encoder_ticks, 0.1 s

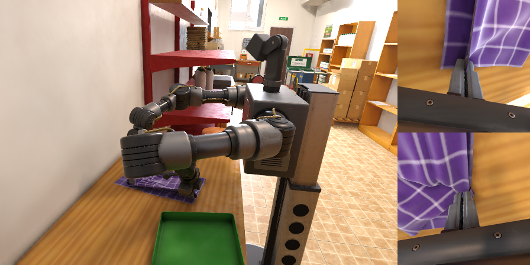R joints 92 -12 -108 59 -67 5 166, 595 69 833, 16 9 -98, 5 99 10, 2. L joints 93 34 -116 139 -46 -16 -9, 324 119 826, -7 -41 -91, -21 -89 41, 2. Torso joints 676. Base. Camera 224 930 1414, 10 -93 -36, -99 -12 4
3098,1914,814,2718,1283,2100,3939,2,3101,2438,724,3624,1527,1867,1942,2,676,0,0,2048

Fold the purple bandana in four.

3097,1910,819,2708,1277,2101,3932,17,3106,2441,725,3629,1526,1870,1946,3,673,0,0,2048
